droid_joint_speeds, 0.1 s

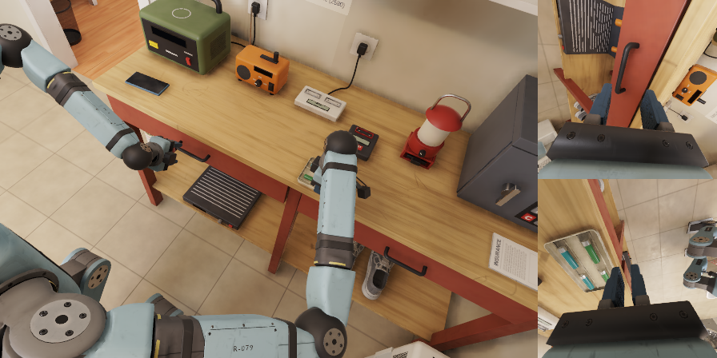R joints 56 53 -43 87 69 -106 -63, 639 -482 229, -1 0 -100, -100 8 1, 14. L joints 90 11 -118 105 33 -78 27, 581 -1 122, 74 3 -67, 67 7 74, 46. Torso joints 255. Camera 115 -524 948, 54 21 -82, 48 -87 9

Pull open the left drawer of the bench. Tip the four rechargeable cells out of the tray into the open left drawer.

[0.14, -0.27, -0.13, -0.39, -0.16, 0.08, -0.39, 0.85, -0.15, -0.06, -0.15, -0.29, -0.27, 0.24, -0.10, 0.48, 0.000]
